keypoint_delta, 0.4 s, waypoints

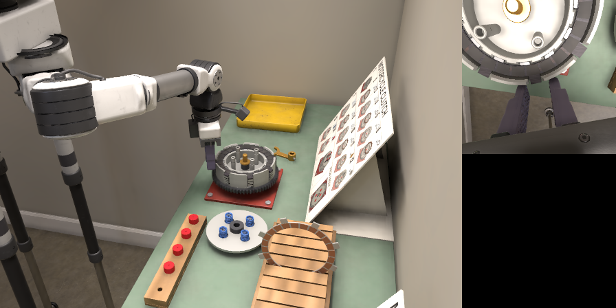R -69 599 934, 0 100 0, 14 0 -99, 26. Base. Camera 685, -2 53 85, 100 3 0

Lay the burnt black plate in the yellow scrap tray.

R502500500504500475496500525 B500500500
